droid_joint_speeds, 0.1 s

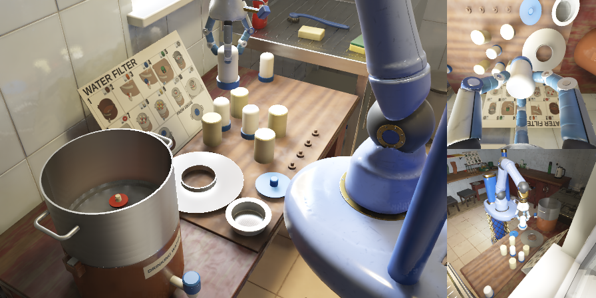R joints -9 16 -16 95 5 69 -80, 503 -32 346, 1 0 -100, 31 95 0, 44, tips 0 -30 146, 25 15 146, -27 16 146. Torso joints 585. Base. Camera -144 671 805, 54 -57 -62, -73 -68 -1

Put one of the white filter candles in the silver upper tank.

[-0.17, -0.16, 0.18, 0.03, -0.14, 0.11, -0.26, 0.79, 0.000, 0.000, 0.000, 0.000, 0.000, 0.000, 0.000, 0.000, 0.000, 0.000, 0.000, 0.000, 0.00]
